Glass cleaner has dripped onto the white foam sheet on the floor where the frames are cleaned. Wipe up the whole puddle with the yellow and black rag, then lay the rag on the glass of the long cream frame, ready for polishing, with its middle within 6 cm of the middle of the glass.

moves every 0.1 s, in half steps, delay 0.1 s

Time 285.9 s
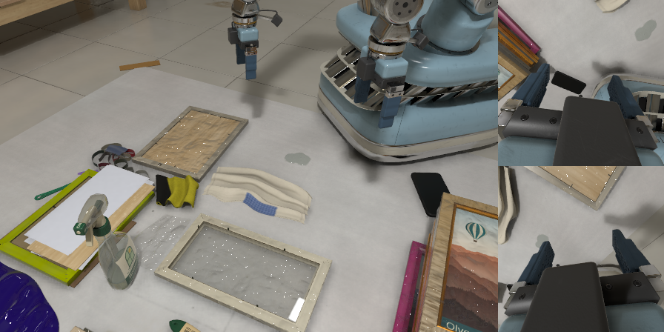C539 R496628516500600500473500596094e539509542 L563613430500600500473500596094e605487439

hold
L488506500499500502500
L470512502500500504495
L445522505499500509500
L422532508497500512496
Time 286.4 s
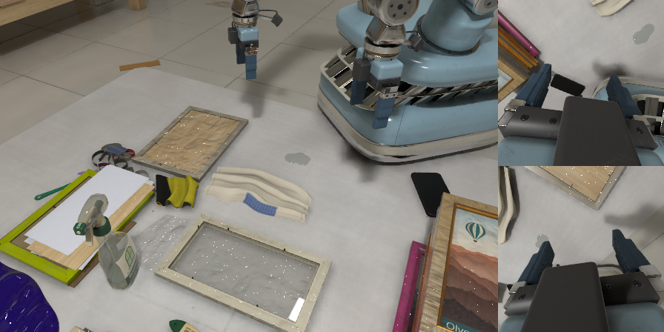C539 R496628516500600500473500596094e539509542 L560614430498600500473500596089e603487439

L404540510495500516500
L393544513495500518496
L388546512495500518500
L388546512495500518496
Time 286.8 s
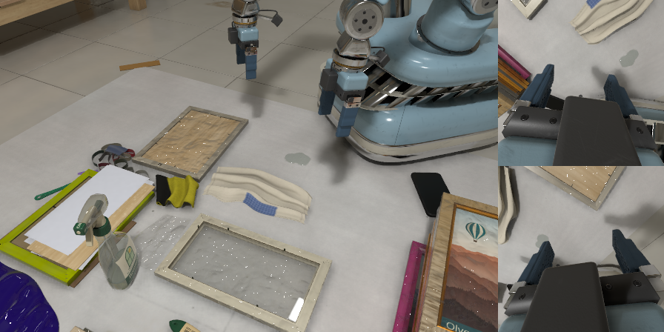C539 R496628516500600500473500596094e539509542 L541622432488599497473500596081e589493439

L387546511495500518500
L387544511494500520496
L387544511494500520500
L385544513494500520496
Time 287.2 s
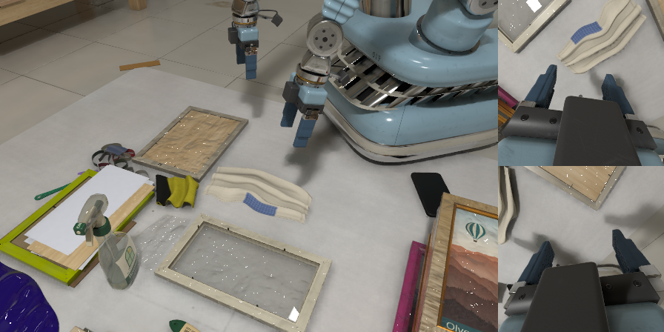C539 R496628516500600500473500596094e539509542 L519630434476597493473500596073e573502444

L387546511494500520500
L387546511494500520496
L387544511494500520500
L387544511495500518496
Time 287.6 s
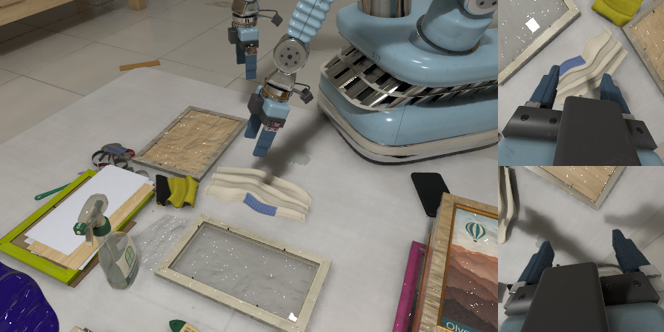C539 R496628516500600500473500596094e539509542 L498639437465593490473500596065e559514451

L385544513495502518500
L387544511494500520495
L389548511494500520500
L391552512494500520500
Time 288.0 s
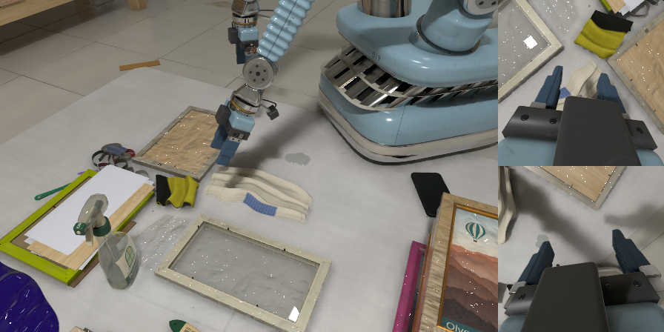C539 R496628516500600500473500596094e539508542 L476648439454588487474500596056e549529457

L401560511495500518500
L411568510495500518500
L426574505497500517500
L437578506497500512503
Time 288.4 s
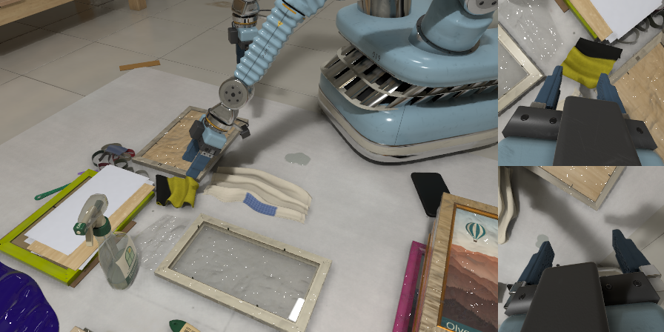C539 R496628516500600500473500596094e539508542 L457660441444582485474500596056e542550462

L453570503498500511500
L468556501497500508496
L481536500
hold
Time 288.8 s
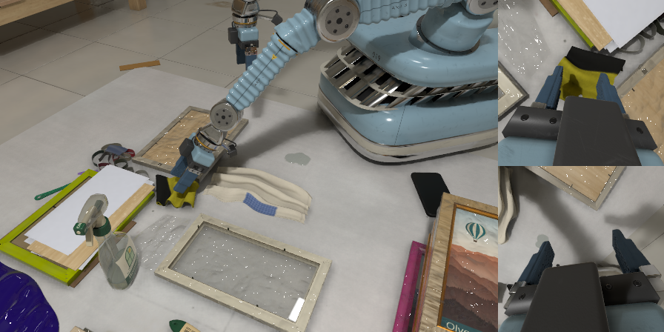C539 R496628516500600500473500596094e539508542 L449672442440578484474500597055e542571463

hold
hold
hold
L500502500
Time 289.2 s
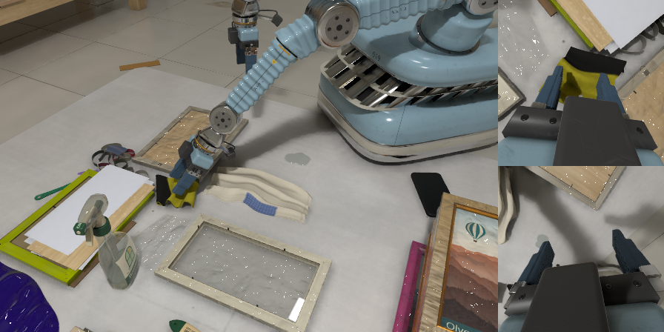C539 R496628516500600500473500596094e539509542 L448673442439578484474500597055e543575463

hold
hold
hold
hold
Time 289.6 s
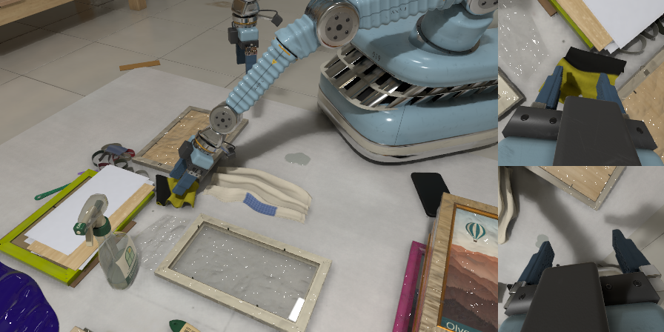C539 R496628516500600500473500596094e539509542 L448673442439578483474500597055e543575464

hold
L498502499
L498504499
L498504499
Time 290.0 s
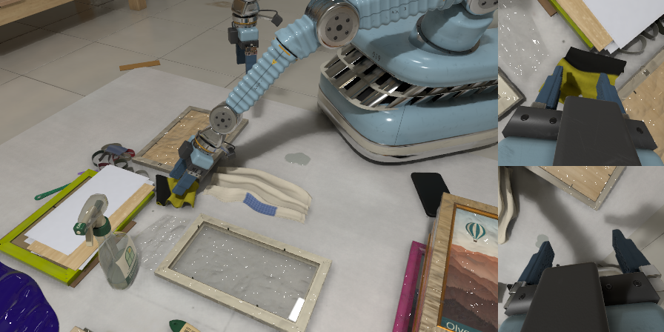C539 R496628516500600500473500596094e539509542 L448673442439578483474500597055e543575464

hold
hold
hold
L499504502
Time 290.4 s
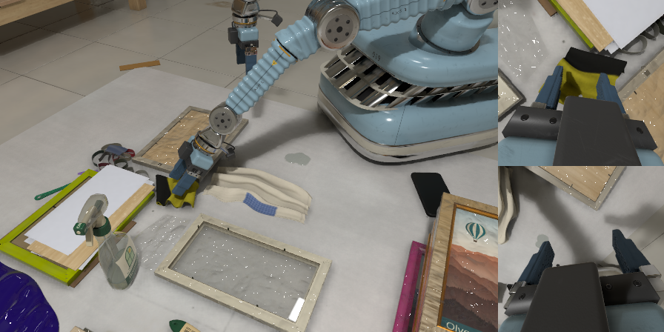C539 R496628516500600500473500596094e539509542 L448673442439578483474500597055e543576463

L502506504
L504510505
L504512505
L504512505
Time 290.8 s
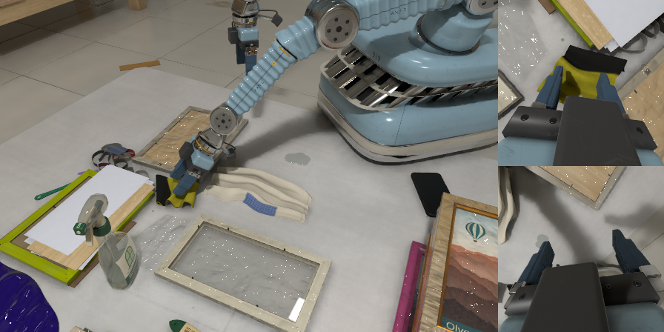C539 R496628516500600500473500596094e539509542 L449674443439578484474500597055e543576464

L504512505
L502512504
L501514503
L500514500
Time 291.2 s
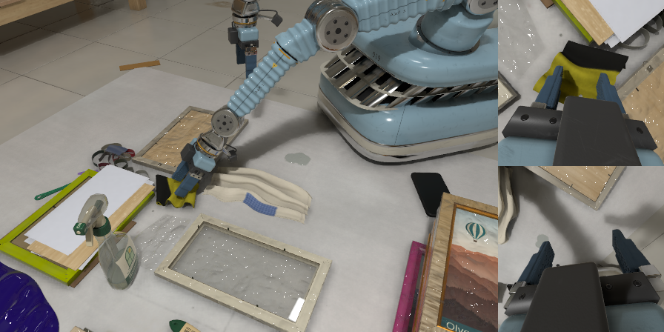C539 R496628516500600500473500596094e539509542 L449676443439578484474500597055e543578465

L501514498
L500514500
L500514500
L500514500
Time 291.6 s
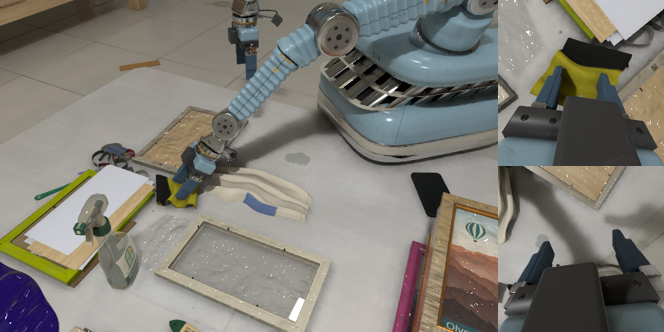C539 R496628516500600500473500596094e539509542 L449679443439578483474500597055e544581465

L498514499
L500516500
L500502500
hold
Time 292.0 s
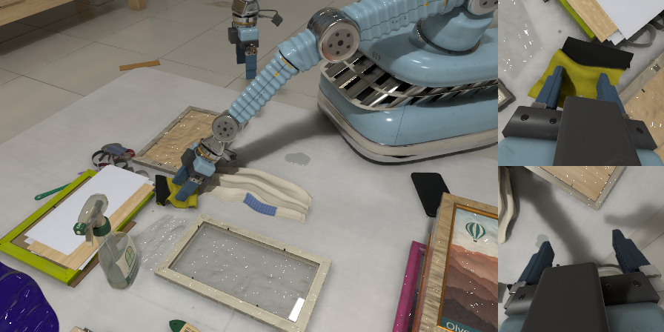C539 R496628516500600500473500596094e539508542 L449680443439577484474500597055e545584464

hold
hold
hold
hold
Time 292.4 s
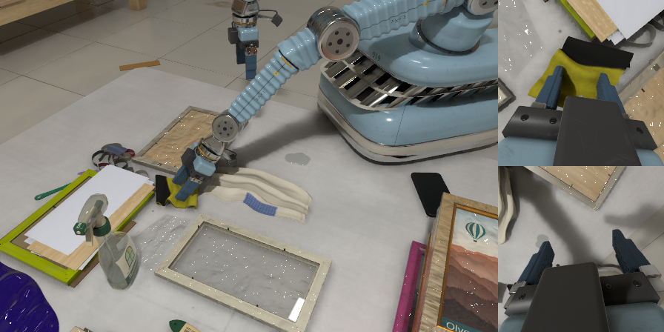C539 R496628516500600500473500596094e539509542 L449680443439578484474500597055e545583465

L500502500500500500490
L502504501
L503506499500500500490
L504506500501500498490
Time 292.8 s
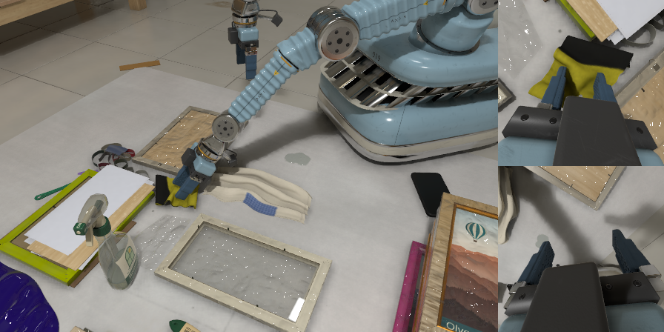C539 R496628516500600500473500596094e539509542 L449680443439577483474500597040e544583465

L504506500501500498490
L504508500501500498490
L504508500500500500490
L506508502
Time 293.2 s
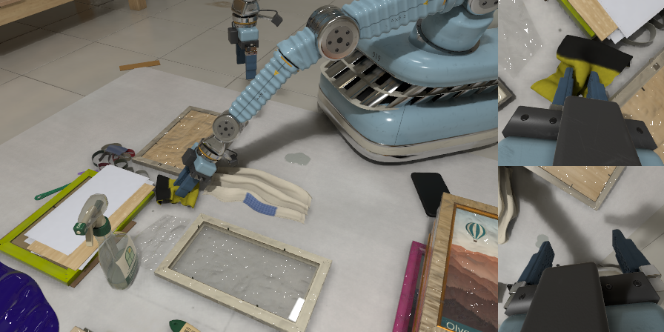C539 R496628516500600500473500596094e539509542 L450680443439577484474500597021e544582465

L506508502501500498490
L506508502
L506508502501500498495
L506508502499500497495
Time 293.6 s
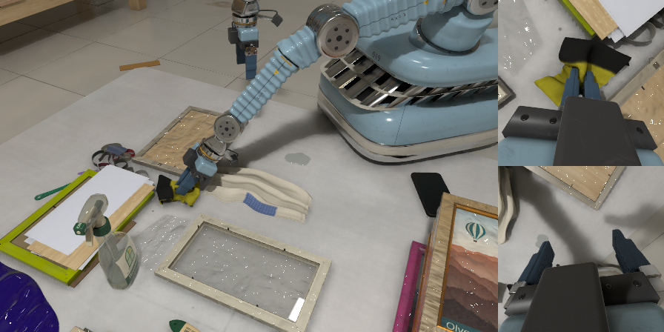C539 R496628516500600500473500596094e539509542 L450680444439577484474499597006e544581465

L506508502
hold
hold
L504508500501500498490
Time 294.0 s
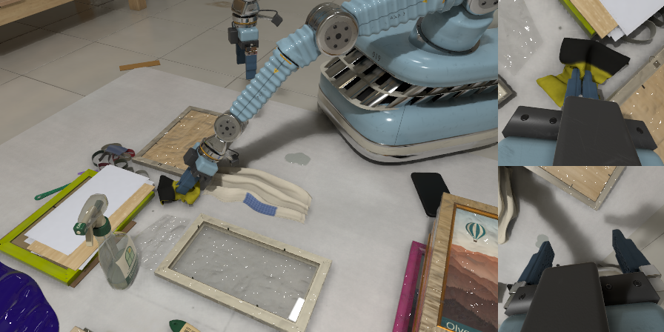C539 R496628516500600500473500596094e539509542 L450680444439577484474500597006e544581466

hold
hold
L504490500
L506468502500500496500
